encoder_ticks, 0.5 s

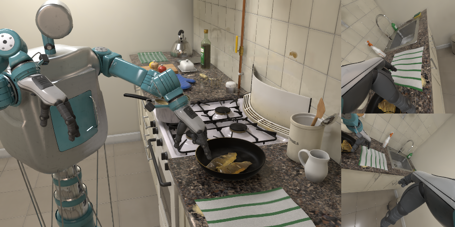R joints 105 64 -60 121 -97 101 -127, 428 -283 1250, -1 0 -100, 100 0 -1, 96, tips 15 -12 123, 21 106 124, 4 106 125. L joints 81 2 -55 64 34 -86 45, 637 17 1093, -1 -2 -100, -100 4 1, 72, tips 15 12 123, 16 -106 124, 7 -44 74. Torso joints 356. Camera 1048 -701 1592, -51 75 -41, 84 55 -3
3244,2775,1363,3420,944,3192,602,96,15,-12,123,21,106,124,4,106,125,2969,2073,1417,2771,2436,1071,2555,72,15,12,123,16,-106,124,7,-44,74,356

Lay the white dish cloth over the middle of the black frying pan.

3236,2769,1439,3439,954,3239,613,96,15,-12,123,21,106,124,4,106,125,2962,2068,1475,2832,2386,1012,2544,72,15,12,123,16,-106,124,7,-44,74,303
